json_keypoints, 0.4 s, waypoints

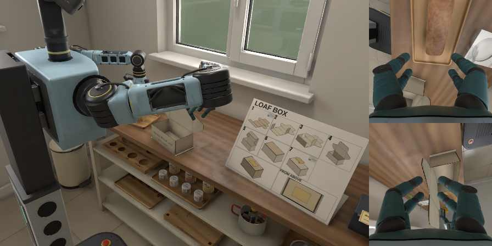R 513 -124 192, 12 35 -93, -96 27 -3, 28, tips 18 -22 131, 19 22 131, -19 22 131, -19 -22 131. L 487 252 120, 0 0 -100, 91 41 0, 78, tips 19 47 131, 19 -47 131, -19 -47 131, -19 47 131. Base. Camera -220 -857 718, 59 65 -48, 75 -66 2
{"right": {"points": [498.1, -166.6, 303.5, 536.1, -131.0, 192.7, 489.5, -117.9, 191.5], "thumb": [18.4, -22.2, 131.0], "index": [18.6, 22.4, 131.0], "middle": [-18.6, 22.3, 130.8], "ring": [-18.6, -22.1, 131.3]}, "left": {"points": [486.3, 252.4, 239.7, 531.3, 272.1, 119.8, 442.2, 231.7, 119.6], "thumb": [18.9, 47.0, 131.4], "index": [18.6, -47.1, 131.4], "middle": [-18.6, -47.2, 131.3], "ring": [-18.6, 47.1, 131.3]}, "base": [0.0, 0.0, 0.000]}

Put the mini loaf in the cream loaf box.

{"right": {"points": [522.2, -176.3, 320.1, 548.3, -136.4, 207.3, 499.6, -134.9, 207.1], "index": [18.6, 22.8, 131.0], "middle": [-18.6, 21.6, 130.8], "ring": [-18.6, -21.4, 131.3]}, "left": {"points": [489.8, 271.9, 235.7, 536.4, 287.3, 115.8, 443.7, 255.6, 115.7], "thumb": [18.9, 47.2, 131.4], "index": [18.6, -47.5, 131.4], "middle": [-18.6, -47.6, 131.2], "ring": [-18.6, 47.6, 131.2]}, "base": [0.0, -0.1, 0.000]}
